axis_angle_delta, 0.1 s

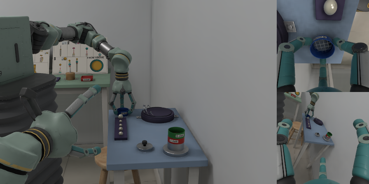R 450 -192 1042, -1 100 -7, 100 1 -1, 142, tips 0 -82 147, 71 41 147, -71 41 147. L 307 484 824, 0 0 -100, -62 -79 0, 55, tips 0 35 147, 31 -18 146, -31 -17 147. Base. Camera 757 -748 1279, -28 92 -27, 96 29 0

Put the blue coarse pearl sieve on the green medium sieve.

right position: 0.0 0.0 0.0; rotation: 0.99 0.14 0.04 0.1
left position: 0.0 0.0 0.0; gripper: 3.9; thumb: 0.0 -0.5 -0.2; index: -0.6 0.4 -0.2; middle: 0.7 0.3 -0.2
base: 0.0 0.0 0.0
